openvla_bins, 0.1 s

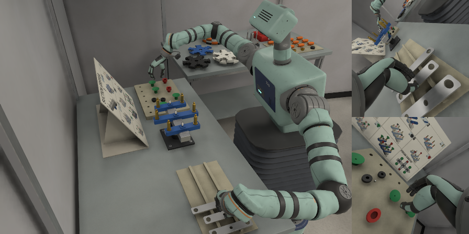R -97 -216 1435, 3 81 58, -95 20 -23, 27, tips 13 20 104, 18 60 106, 3 59 105. L 152 298 844, 3 81 58, 30 55 -78, 13, tips 13 -26 104, 17 -52 105, 3 -52 105. Base. Camera 750, -3 -81 -58

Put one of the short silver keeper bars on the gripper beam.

128 128 128 128 128 128 86 128 128 128 128 128 128 128 128 128 128 124 125 128 128 128 0 128 127 127 128 129 128 128 128 128 128 128 128
